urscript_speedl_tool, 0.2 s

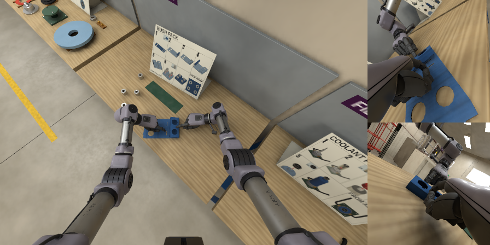R 18 832 295, -49 87 -1, -87 -49 -1, 0, tips 33 78 94, 27 113 120, 5 40 64, -11 37 58, -27 36 54. L -180 829 278, 10 99 0, -99 10 -1, 0, tips 32 -78 95, 26 -110 121, 5 -40 64, -11 -37 58, -27 -36 54. Base. Head 0 69. Camera 831, 0 93 36, 100 0 0

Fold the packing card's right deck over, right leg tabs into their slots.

speedl(in_tool([0.000, 0.000, 0.000, 0.00, 0.00, 0.00]), a=5) # right
rq_move(255) # right
set_thumb([0.000, 0.000, 0.000]) # right
set_index([0.001, -0.007, 0.004]) # right
set_middle([0.000, 0.000, 0.000]) # right
set_ring([0.000, 0.000, 0.000]) # right
set_little([0.000, 0.000, 0.000]) # right
speedl(in_tool([0.000, 0.000, 0.000, 0.00, 0.00, 0.00]), a=5) # left
rq_move(255) # left
set_thumb([0.000, 0.000, 0.000]) # left
set_index([0.000, 0.000, 0.000]) # left
set_middle([0.000, 0.000, 0.000]) # left
set_ring([0.000, 0.000, 0.000]) # left
set_little([0.000, 0.000, 0.000]) # left
set_base([0.000, 0.000, 0.00])
set_head([0.00, 0.00])
